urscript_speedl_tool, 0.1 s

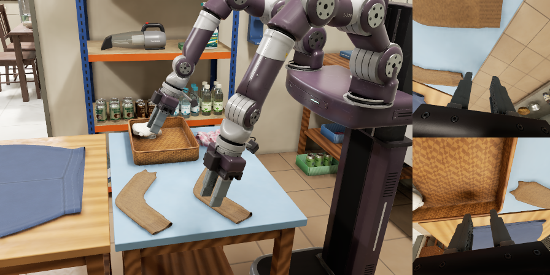R -161 486 1191, -43 89 -17, 35 0 -94, 32. L 28 498 793, -28 96 -6, 51 9 -86, 34. Base. Camera 1398, 1 40 92, 100 -3 0

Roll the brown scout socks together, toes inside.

speedl(in_tool([-0.029, 0.182, 0.059, -0.02, -0.03, -0.06]), a=5) # right
rq_move(167) # right
speedl(in_tool([-0.146, -0.148, 0.091, -0.27, -0.20, -0.06]), a=5) # left
rq_move(163) # left
set_base([0.000, 0.000, 0.00])
